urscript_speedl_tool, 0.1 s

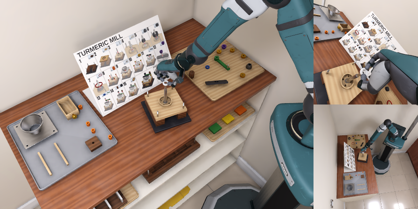R 28 847 777, 0 100 0, -78 0 62, 9, tips 18 30 107, 18 62 108, 6 44 65. Base. Camera 1029, -1 78 62, 100 1 0

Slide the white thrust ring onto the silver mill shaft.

speedl(in_tool([0.000, 0.000, 0.021, 0.00, 0.00, 0.00]), a=5)
rq_move(255)
set_thumb([0.000, 0.000, 0.000])
set_index([0.000, 0.000, 0.000])
set_middle([0.000, 0.000, 0.000])
set_base([0.000, 0.000, 0.00])
